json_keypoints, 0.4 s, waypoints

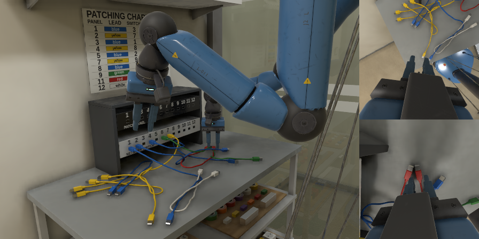R 578 -190 24, 3 -4 -100, -80 -60 0, 26. L 385 339 265, 39 -8 -92, -57 -81 -17, 24. Base. Camera -140 761 437, 67 -70 -24, -73 -69 -4
{"right": {"points": [574.2, -185.1, 144.0, 596.4, -176.3, 24.2, 559.4, -203.8, 24.2]}, "left": {"points": [337.9, 348.7, 375.4, 372.4, 321.8, 261.6, 397.1, 357.0, 269.1]}, "base": [0.0, 0.0, 0.000]}

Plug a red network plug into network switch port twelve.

{"right": {"points": [571.9, -185.2, 132.7, 592.7, -177.7, 12.9, 558.9, -202.8, 12.8]}, "left": {"points": [338.1, 348.7, 375.1, 372.6, 321.8, 261.3, 397.3, 357.1, 268.8]}}
